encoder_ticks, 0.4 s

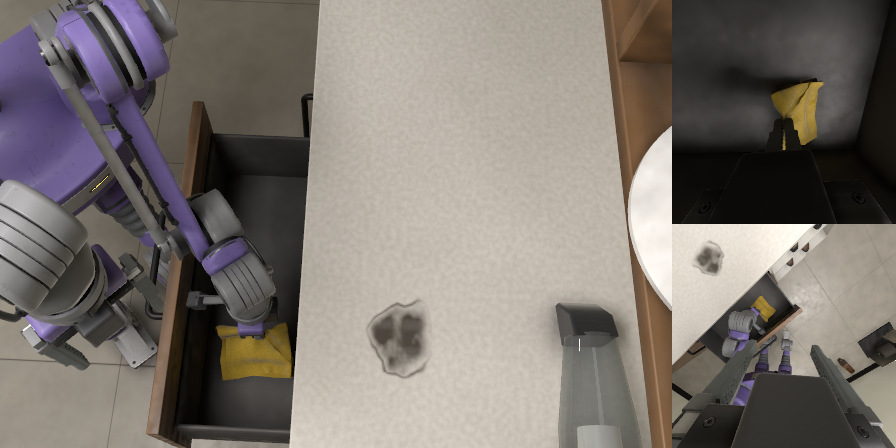R joints -18 10 61 -2 83 19, 426 -38 1196, 0 0 -100, 0 -100 0, 80. L joints -8 37 153 0 81 58, 398 109 696, 3 -2 -100, 77 -64 4, 3. Torso joints 288. Camera 698 6 1899, -27 26 -93, 67 74 1
1838,2163,2738,2020,2988,2260,80,1958,2469,3785,2050,2966,2706,3,288

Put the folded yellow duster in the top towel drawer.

1838,2163,2738,2020,2988,2260,80,1963,2346,3686,2101,2907,2647,5,288
